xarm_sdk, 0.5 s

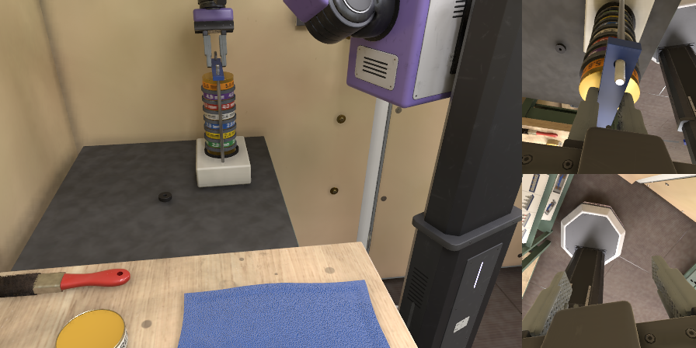R 290 -80 1126, 0 0 -100, 34 -94 0, 94. L 426 330 1079, -32 12 -94, -36 -93 0, 25. Base. Camera -528 729 1339, 76 -42 -49, -48 -88 -1
right.set_servo_cartesian([290.5, -79.7, 1126.2, -179.9, 0.1, 19.8])
right.set_gripper_position(850)
left.set_servo_cartesian([426.1, 329.9, 1079.5, 179.9, 20.0, -21.0])
left.set_gripper_position(229)
base.move(0.0, 0.0, 0.0)

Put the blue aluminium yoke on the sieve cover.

right.set_servo_cartesian([290.3, -80.0, 1126.3, -179.9, 0.0, 19.8])
left.set_servo_cartesian([426.1, 329.8, 1078.6, 179.9, 20.0, -21.0])
left.set_gripper_position(328)
base.move(0.0, -0.1, 0.0)
